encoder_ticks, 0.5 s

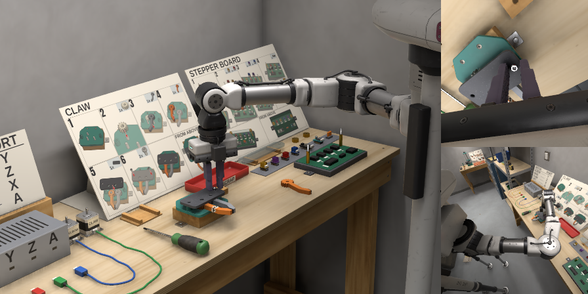R joints 13 86 -86 95 86 -94 -95, 688 301 74, 0 0 -100, -7 -100 0, 17. Torso joints 668. Camera -815 1041 796, 84 -42 -35, -46 -89 -3
2198,3027,1064,3124,3032,979,968,17,668

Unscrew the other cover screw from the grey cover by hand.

2199,3023,1072,3125,3029,974,1751,17,666
